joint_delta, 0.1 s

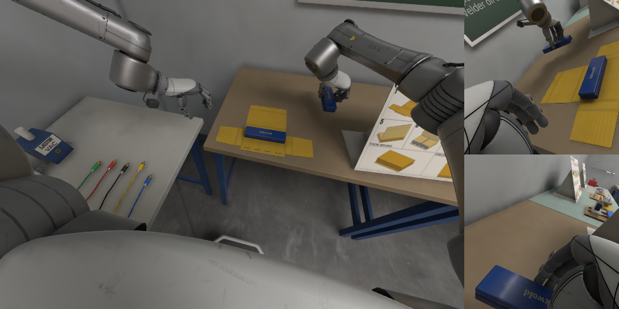R joints 81 36 -71 59 -136 97 -52, 807 -240 78, 33 -4 -94, 7 -100 7, 40, tips 14 22 134, 24 78 135, 6 78 135, -11 78 132. L joints 128 75 -145 120 -147 0 -102, 545 241 112, 15 -15 -98, -70 68 -21, 54, tips 13 -15 134, 25 -86 135, 6 -86 136, -11 -86 131. Torso joints 673. Base. Camera 127 18 510, 55 13 -83, 23 -97 0

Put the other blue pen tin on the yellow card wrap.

R497552493666520513516485t501523495i499488498m500493498r500496499 L500500500500500500500501t500500500i500500500r500500500 B500500500
